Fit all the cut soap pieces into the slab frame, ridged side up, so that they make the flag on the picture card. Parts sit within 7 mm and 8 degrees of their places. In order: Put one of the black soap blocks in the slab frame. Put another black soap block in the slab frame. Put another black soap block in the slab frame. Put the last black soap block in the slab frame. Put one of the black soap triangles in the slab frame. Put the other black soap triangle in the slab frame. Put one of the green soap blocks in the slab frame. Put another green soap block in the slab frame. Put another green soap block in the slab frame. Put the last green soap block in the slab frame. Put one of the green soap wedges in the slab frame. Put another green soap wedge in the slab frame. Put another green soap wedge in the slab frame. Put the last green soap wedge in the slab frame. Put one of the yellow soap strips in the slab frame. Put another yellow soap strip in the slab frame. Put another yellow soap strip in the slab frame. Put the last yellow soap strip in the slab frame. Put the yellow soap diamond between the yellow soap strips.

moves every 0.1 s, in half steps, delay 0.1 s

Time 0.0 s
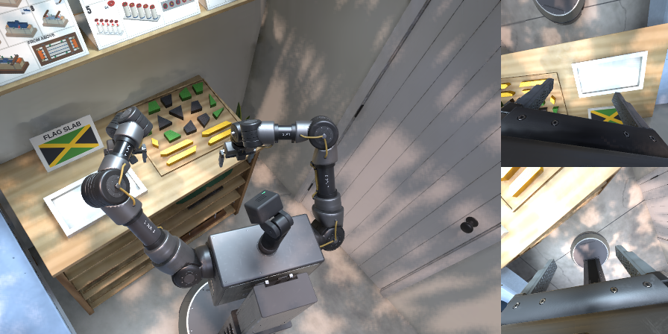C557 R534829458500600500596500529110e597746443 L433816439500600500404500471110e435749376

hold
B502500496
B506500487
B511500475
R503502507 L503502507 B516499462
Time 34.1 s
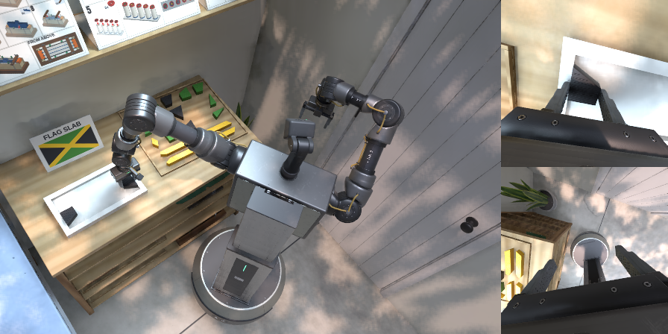C557 R623829522500600500593500464110e663746472 L424886456500600500423500436054e447756451

L502500500500500500510
hold
hold
hold
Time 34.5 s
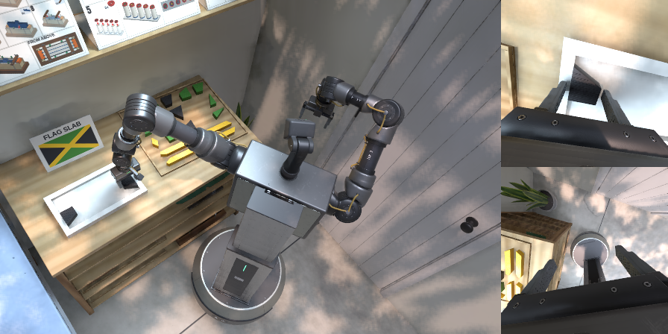C557 R623829522500600500593500464110e663746472 L425886456500600500423500436064e447756451

L500490498
L500478498
L500466500e523472518
L502460500e527468533
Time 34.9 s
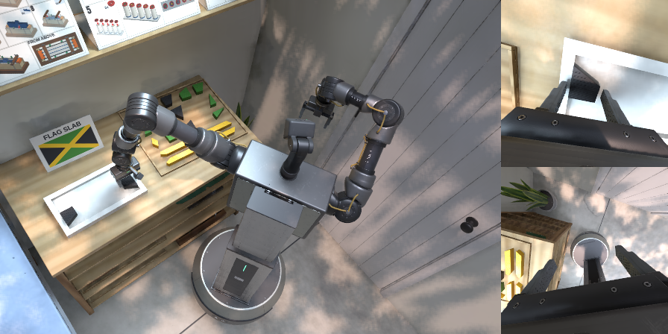C557 R622829522500600500593500464110e663746472 L424882456500600500423500436064e450753453

L502472502
L500488502
hold
hold
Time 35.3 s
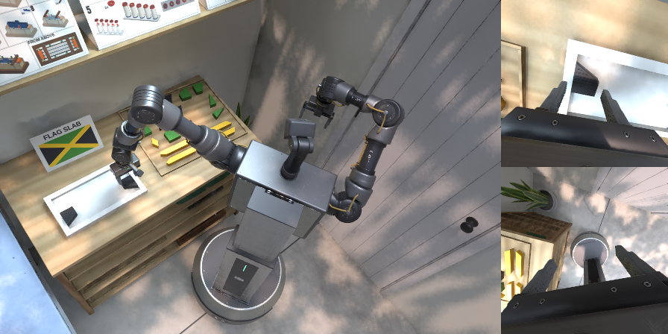C557 R623829522500600500593500464110e663746472 L425878457500600500423500436064e452750455

hold
L496496514500506500500e500498526
L489494529500512500500e500498551
L482494548500518500500
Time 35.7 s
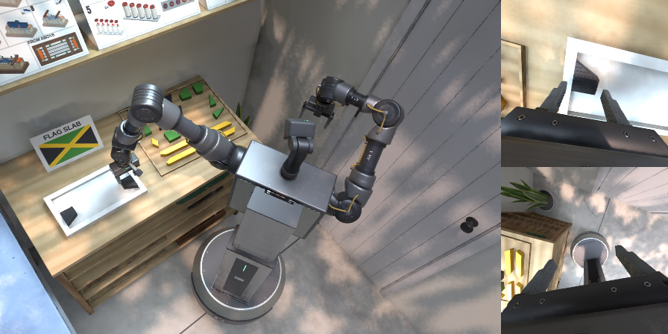C557 R623829522500600500593500464110e663746472 L424878458500600500421500438064e452750457

L478498563500522500505
L475498583500530500500
L474498597500534500504
L479500606502538500500
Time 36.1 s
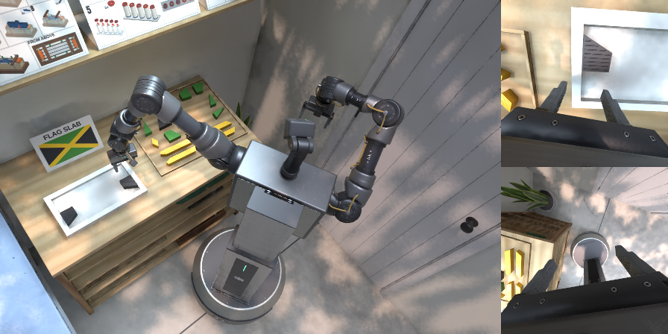C557 R623829522500600500593500464110e663746472 L419877472501600499412500453069e452751467

L485500607502538500500e502514561
L491500608500536500500
L497500609500536502503
L503500608502536500500
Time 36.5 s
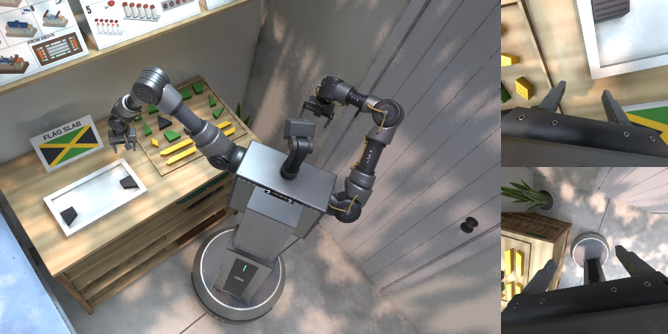C557 R623829522500600500593500464110e663746472 L417877497500600499402500481068e453754483

L507498608502538500504
L511498607500538500500
L518500606500538500500e517516561
L525502607502538500500
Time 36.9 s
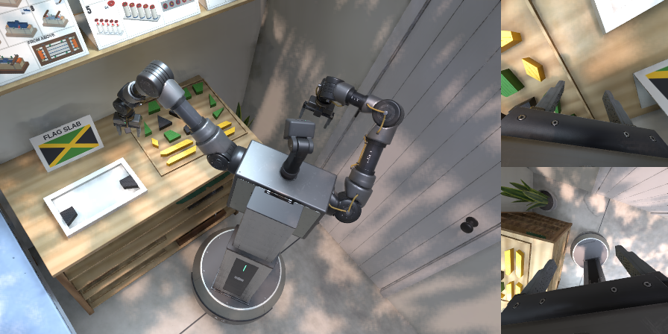C557 R623829522500600500593500464110e663746472 L419877517500600499400500505072e454757491

L530500606502536500500
L536498603502536500500
L541498600500536500500e531514562
L545498600500538500500
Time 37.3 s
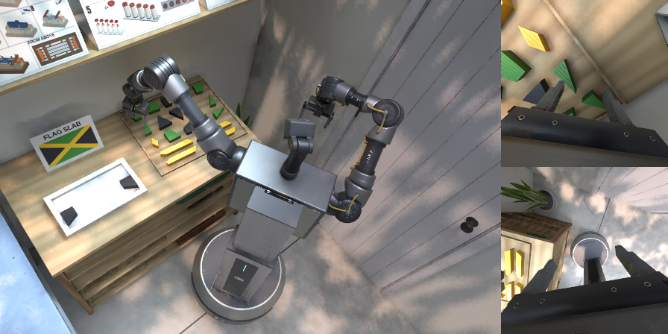C557 R622829522500600500593500464110e663746472 L426877541500600500406500534072e460761506

L549498599500538500500
L554500594502538500500e540514555
L559500590502538500500
L561502589502536500500
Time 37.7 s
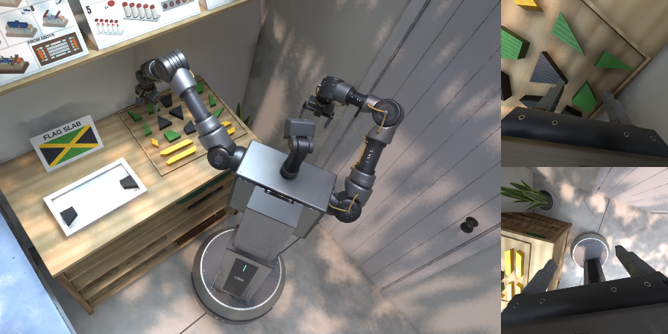C557 R623829522500600500593500464110e663746472 L437877560500600499418500558072e468764518

L563506587500536500500
L559514574500532500500
L551516561500526500500
L540514543502520498500
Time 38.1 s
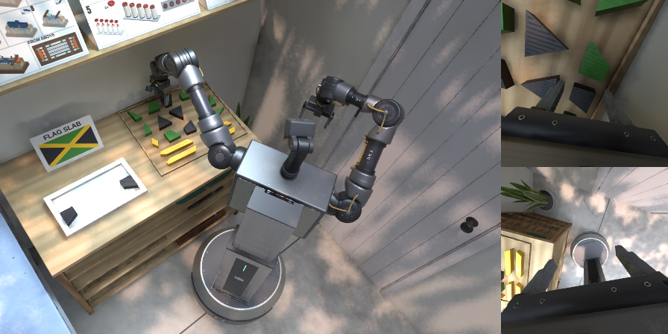C557 R623829522500600500593500464110e663746472 L448879574500600499432500573072e475768526

L528510529502516498500
L516504515
hold
hold
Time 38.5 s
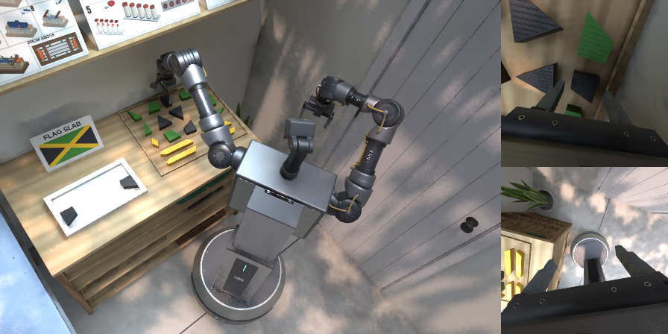C557 R623829522500600500593500464110e663746472 L453881579500600500439500579072e478771530

hold
L500508500
L500516502
L500524502
L502528502
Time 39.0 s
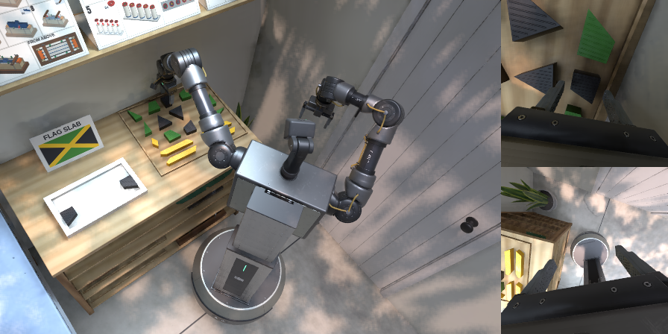C557 R623829522500600500593500464110e663746472 L453882579500600500439500579072e478772531

L502524500
L500518500
L500510500
hold
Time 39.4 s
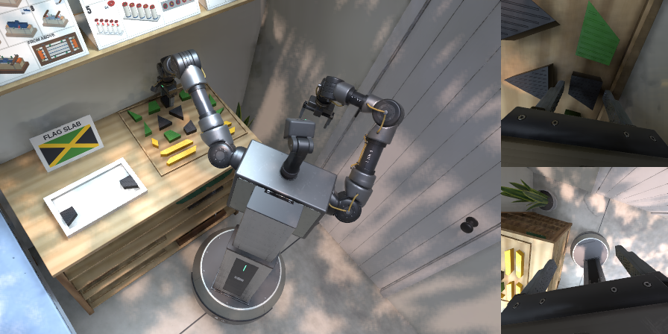C557 R623829522500600500593500464110e663746472 L453888580500600500439500579072e477776532

hold
L500500498500500500496
hold
hold
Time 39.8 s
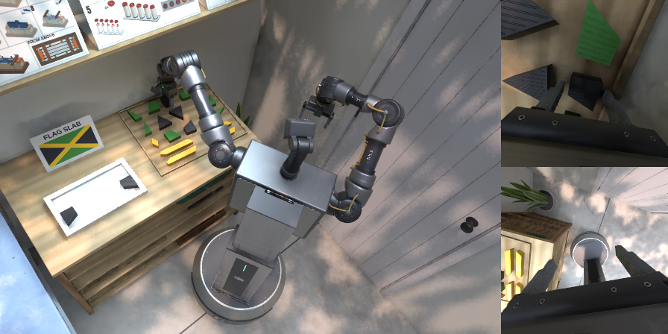C557 R623829522500600500593500464110e663746472 L453888580500600500439500579069e477776533

L500500500500500500496
hold
L500500500500500500496
hold
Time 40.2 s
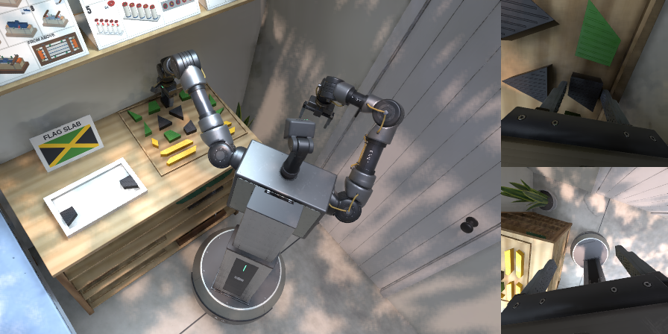C557 R623829522500600500593500464110e663746472 L453888580500600500439500579060e477776533

L500500500500500500496
hold
L502498500500500500496
hold
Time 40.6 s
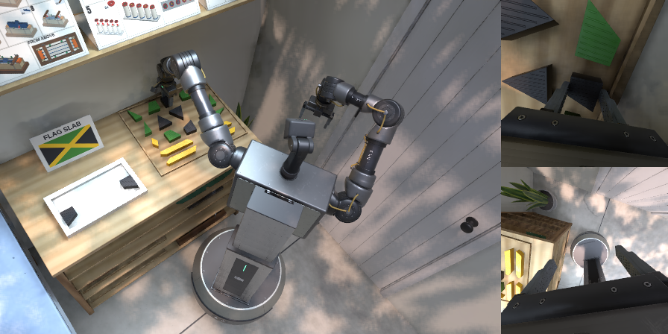C557 R623829522500600500593500464110e663746472 L453888580500600500439500579054e477776533

L500498500500500500496
hold
L500500498
hold
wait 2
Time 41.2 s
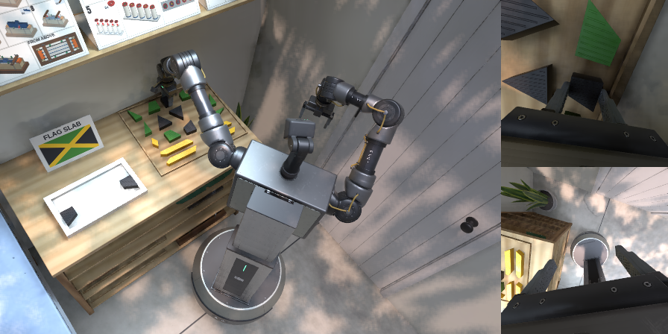C557 R623829522500600500593500464110e663746472 L453888580500600500439500579054e477776533

L500486500e497492493
L500472500
L500456500e493474481
L498446498
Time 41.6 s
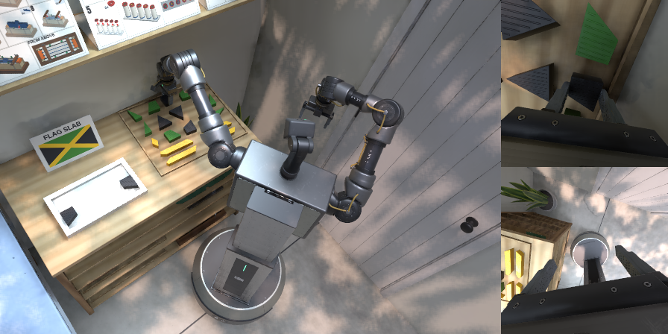C557 R623829522500600500593500464110e663746472 L453884580500600500439500579054e477773530

L487446494500496502500
L474454488500492502500
L455472479500488500500
L440488468500484500500
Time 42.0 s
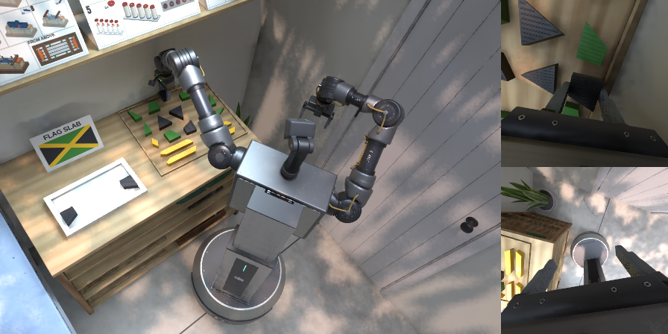C557 R623829522500600500593500464110e663746472 L448874578500600500435500576054e474768526

L420498457500480500500
L409500447500476500500
L406500441500474500500
L411500437500472500500
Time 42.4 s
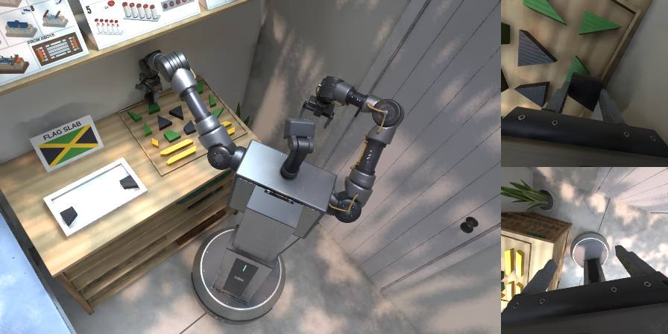C557 R623829522500600500593500464110e663746472 L433874569500600500425500566054e467769521

L411498433500472500500
L414498432500474502500
L416498428500474502500
L421498425498474500500e466508460
